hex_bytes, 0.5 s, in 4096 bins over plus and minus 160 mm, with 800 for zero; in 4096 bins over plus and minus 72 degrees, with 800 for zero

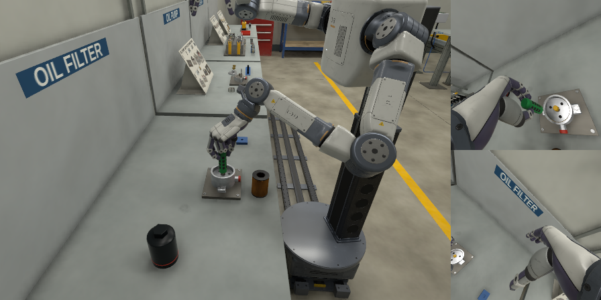R -41 84 938, 0 100 0, -100 0 -9, 96, tips 15 -12 123, 21 106 124, 4 106 125, -13 107 122, -28 104 102. L -11 459 698, -1 100 0, 96 0 29, 18, tips 15 -31 123, 24 -65 125, 6 -64 124, -9 -41 56, -21 -40 51. Base. Camera 618, 0 54 84, 100 1 0

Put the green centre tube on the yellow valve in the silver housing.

8008008008008008000008008008008008008008008008008008008008008008009738678CF800800800F6E8008008008008008008008008007F47F77F9800800800800800800
